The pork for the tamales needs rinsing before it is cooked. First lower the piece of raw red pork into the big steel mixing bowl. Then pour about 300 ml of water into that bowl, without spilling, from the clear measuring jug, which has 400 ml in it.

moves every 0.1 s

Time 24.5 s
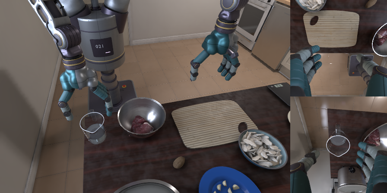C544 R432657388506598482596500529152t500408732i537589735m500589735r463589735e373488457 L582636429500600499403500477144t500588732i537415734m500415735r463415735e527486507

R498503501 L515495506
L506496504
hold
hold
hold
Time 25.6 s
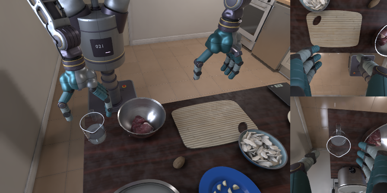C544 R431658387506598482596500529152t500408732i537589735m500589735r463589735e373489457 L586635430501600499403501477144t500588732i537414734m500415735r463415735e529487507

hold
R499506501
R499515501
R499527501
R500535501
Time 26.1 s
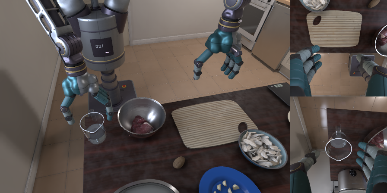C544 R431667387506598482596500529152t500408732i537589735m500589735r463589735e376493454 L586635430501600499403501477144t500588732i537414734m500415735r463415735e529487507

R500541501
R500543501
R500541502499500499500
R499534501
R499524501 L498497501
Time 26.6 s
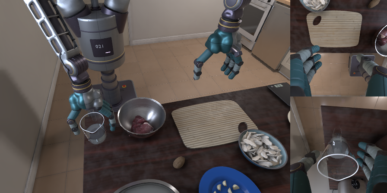C544 R432687387506598483596499529152t500408732i537589735m500589735r463589735e384508448 L586635430501600499403501477144t500588732i537414734m500415735r463415735e529486507

R498516501
R498507501
R499500501
hold
L499498501
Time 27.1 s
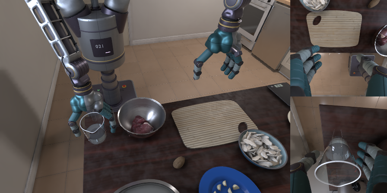C544 R432692388506598482596499529152t500408732i537589735m500589735r463589735e387510447 L586635430501600499403501477144t500588732i537414734m500415735r463415735e529486507

Rt500502500i500498500m500498500r500498500
Rt500508500i500492500m500492500r500492500
Rt500511500i500488500m500488500r500488500
Rt500510500i500488500m500488500r500488500
Ri500488500m500488500r500488500
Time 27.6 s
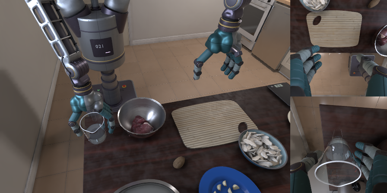C544 R432692387506598482596499529129t500419732i537576735m500576735r463576735e387510447 L586635430501600499403501477144t500588732i537414734m500415735r463415735e529487507

Rt500505500i500488500m500488500r500488500
Rt500506500i500488500m500488500r500488500
Rt500508500i500488500m500488500r500488500
Rt500509500i500488500m500488500r500488500
Rt500510500i500488500m500501500r500488500
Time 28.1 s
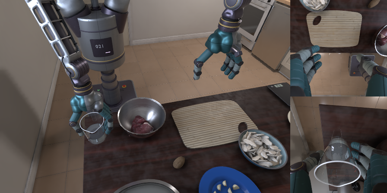C544 R432692388506598482596499529105t500428732i537558735m500561735r463558735e387510447 L586635430501600499403501477144t500588732i537414734m500415735r463415735e529487507

Rt500511500i500488500m500502500r500488500
Rt500498500i500488500r500488500
Ri500488500r500500499
Ri500494500
Rt500511499i500500499m500496499r500497499
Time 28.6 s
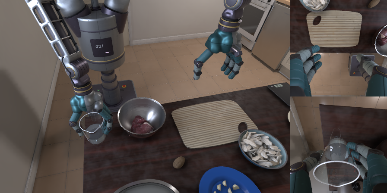C544 R432692388506598482596499529109t500426732i537545735m500564735r463553734e387510447 L586635430501600499403501477144t500588732i537414734m500415735r463415735e529487507

Rt500521498i500497498m500492499r500491499
Rt500527497i500493498m500489499r500488499
Rt500523497i500491498
Rt500523497i500489498m500489499r500486498
R500497501
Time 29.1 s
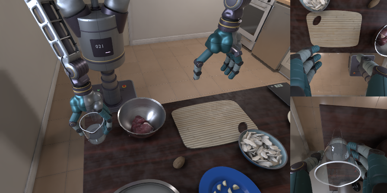C544 R432692387507598482596499529102t500432732i537547734m500562734r463553734e386510447 L586635430501600499403501477144t500588732i537414734m500415735r463415735e529487507

R500492501
R499484501
R498473500
R498464501
R498456501
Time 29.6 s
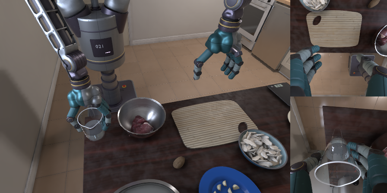C544 R431681387506598481596499529102t500432732i537547734m500562734r463553734e383504449 L586635430501600499403501477144t500588732i537414734m500415735r463415735e529487507

R499451500
R501447501501501500500
R505445504502502500500
R512446508504505499500
R521451512507508499500
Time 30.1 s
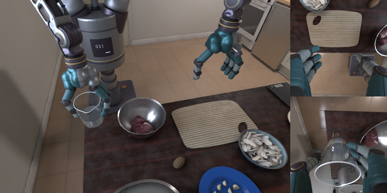C544 R434656389507598483597498526102t500432732i537547734m500562734r463553734e374488457 L586635430501600499403501477144t500588732i537414734m500415735r463415735e529487507

R532460516509510498500
R542469520510512498500
R546477521511514498500 L499498501
R549480522511514497500
R547483524511514497500
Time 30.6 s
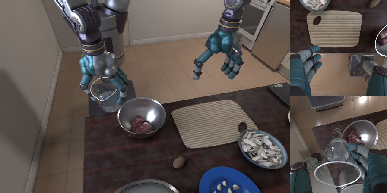C544 R459640401508600501600492499101t500432732i537546734m500562734r463553734e380487458 L587635430501600499403501477144t500588732i537414734m500415735r463415735e529487507

R546484525511515496500
R547487525511515496500 L498497501
R547490524511514496500
R547496524511514496500
R546501524511515496500
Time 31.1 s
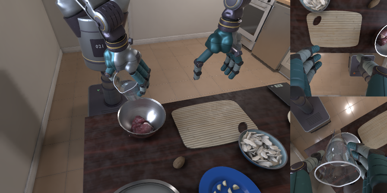C544 R486636414516597519595491469101t500432732i537546734m500562734r463553734e393494456 L586635430501600499403501477144t500588732i537414734m500415735r463415735e529486507

R545508523511514496500
R544513522511514496500
R543519521510514496500
R542521521509514495500
R537522519508512495500
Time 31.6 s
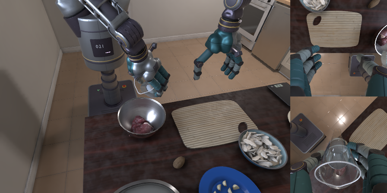C544 R511645425526591533583496444101t500432732i537546734m500562734r463553734e405510453 L586635430501600499403501477144t500588732i537414734m500415735r463415735e528486507

R531521516507511496500
R525518513506509496500
R519514512504508497500
R513509509503506497500
R509504506502504497500
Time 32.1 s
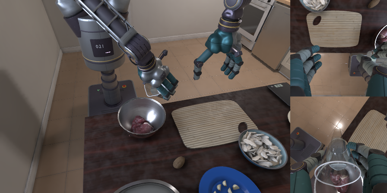C544 R523654431534587537574500433101t500432732i537546734m500562734r463553734e411521451 L586635430501600499403501477144t500588732i537414734m500415735r463415735e528486507

R504500503
R500498501
hold
hold
hold
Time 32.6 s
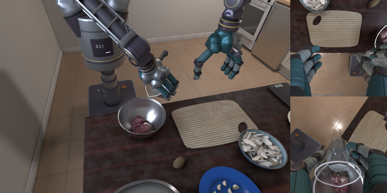C544 R524655431536586537573499432101t500432732i537546734m500562734r463553734e411522450 L586635430501600499403501477144t500588732i537414734m500415735r463415735e529486507

Rm500488499r500485497
hold
hold
hold
R498498500503500497500
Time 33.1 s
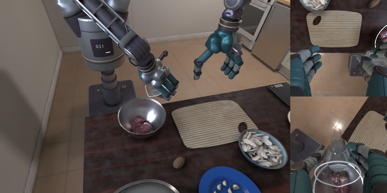C544 R525655431536585537573499432101t500432732i537546734m500561734r463553734e411522450 L586635430501600499403501477144t500588732i537414734m500415735r463415735e529486507

R497498498505500495500
R495499495507500493500
R496498495508500491500
R495500496508500492500
R496498497507500493500
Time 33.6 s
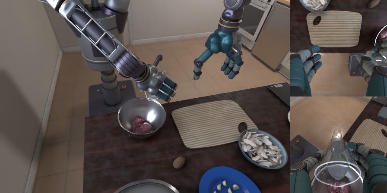C544 R523655429546575548574498432101t500432732i537546734m500561734r463553734e403534444 L586635430501600499403501477144t500588732i537414734m500415735r463415735e528486507

R497498499505501494500 L499498502
R497498500504501496500
R497497500503500497500
R498497500502500498500
R497498499502501498500
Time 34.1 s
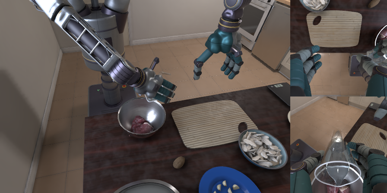C544 R523655429550569552573498432101t500432732i537546734m500561734r463553734e400541442 L586635430501600499403501477144t500588732i537414734m500415735r463415735e529486508

R497498500503501497500
R497497499503500497500
R497497499503500498500
R497496499503500498500
R497497499502500497500
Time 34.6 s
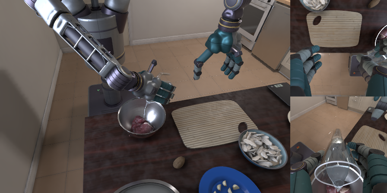C544 R522654427553563556573498432101t500432732i537546734m500561734r463553734e398546441 L586635430501600499403501477144t500588732i537414734m500415735r463415735e529486507

R497498500502500497500
R497498500502500498500
R497497499503500498500
R497497499503500497500
R497498500503500497500
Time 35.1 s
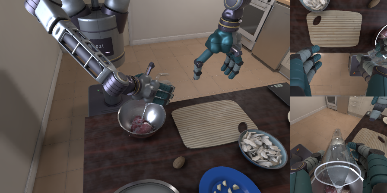C544 R521655427556558559573498432101t500432732i537546734m500561734r463553734e396552440 L586635430501600499403501477144t500588732i537414734m500415735r463415735e529486507

R497498500502501498500
R497497499502501498500
R497497499502500497500
R497498499503500497500
R497499499503500498500
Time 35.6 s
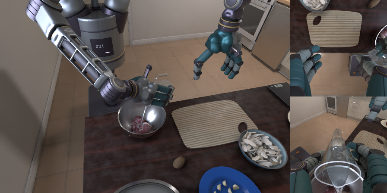C544 R521655426559553561573498432101t500432732i537546734m500561734r463553734e395557440 L586635430501600499403501477144t500588732i537414734m500415735r463415735e529486507

R497498500503500498500
R497497500502500497500
R497498500502500497500
R497498499503500498500
R497498499503500498500
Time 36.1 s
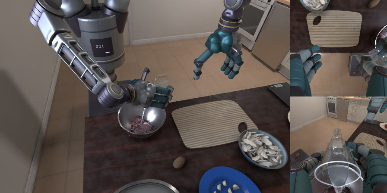C544 R520654425561547564573499432101t500432732i537546734m500561734r463553734e395563440 L586635430501600499403501477144t500588732i537414734m500415735r463415735e529486508

R497498500502500497500
R496497500502500497500
R496496499502501498500
hold
R499497501501500499500
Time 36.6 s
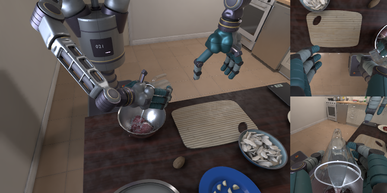C544 R519654424563543565573498431101t500432732i537546734m500561734r463553734e395567440 L586635430501600499403501477144t500588732i537414734m500415735r463415735e529486507

hold
R499497502
hold
R498497501
hold
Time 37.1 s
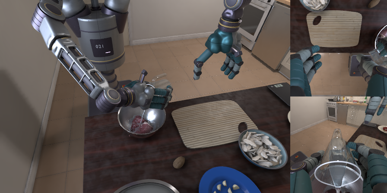C544 R519654424563543565573498432101t500432732i537546734m500561734r463553734e395567440 L586635430501600499403501477144t500588732i537414734m500415735r463415735e529486507

hold
hold
hold
hold
hold
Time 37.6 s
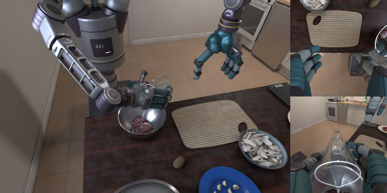C544 R519654424563543565573498432101t500432732i537546734m500561734r463553734e395568440 L586635430501600499403501477144t500588732i537414734m500415735r463415735e529486507

R500498503498500502500
R502498505495500505500
R504497507491500508500
R505496508489500510500e507466500
R506494509487500511500
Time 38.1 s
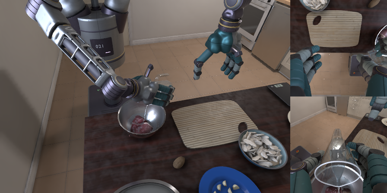C544 R521655426558556560573499431101t500432732i537546734m500561734r463553734e395555440 L586635430501600499403501477144t500588732i537414734m500415735r463415735e529486507

R505494509487499512500
R504493507487499512500
R504493506487500511500
R503493505489500509500
R500494505493499506500
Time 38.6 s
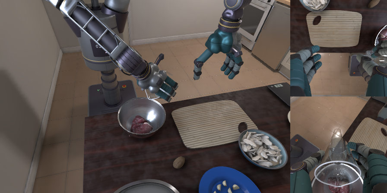C544 R524655430543579544573498432101t500432732i537546734m500561734r463553734e403532445 L586635430501600499403501477144t500588732i537414734m500415735r463415735e529486507

R499496502497499503500
hold
L498497500
hold
hold
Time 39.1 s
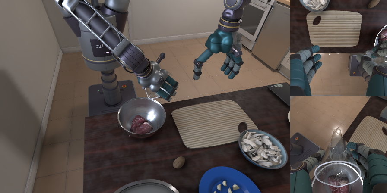C544 R525655430542580543573498432101t500432732i537546734m500561734r463553734e406529446 L586635430501600499403501477144t500588732i537414734m500415735r463415735e529486507

L499498502
hold
hold
hold
hold
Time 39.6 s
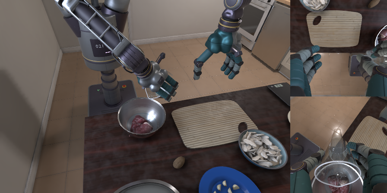C544 R525655430542580543573498432101t500432732i537546734m500561734r463553734e406529446 L586635430501600499403501477144t500588732i537414734m500415735r463415735e529486507

hold
Rt500523498i500491499r500484497
hold
hold
hold
